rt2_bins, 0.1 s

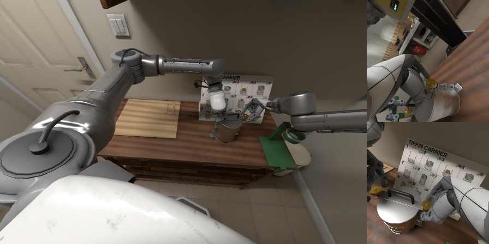R 658 -83 171, -15 30 -94, 90 43 -1, 23, tips 14 24 134, 17 78 136, 7 47 79, -11 44 70. L 577 45 174, 15 -30 -94, 91 42 1, 22, tips 14 -24 134, 17 -78 136, 7 -47 79, -11 -43 70. Base. Head 25 51. Camera 125 31 658, 57 27 -78, 43 -90 0

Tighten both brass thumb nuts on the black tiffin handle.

0 128 128 128 128 128 166 198 128 128 128 128 128 128 128 128 129 128 128 128 129 128 128 128 128 166 200 128 128 128 128 128 128 128 128 128 128 128 128 128 128 128 128 128
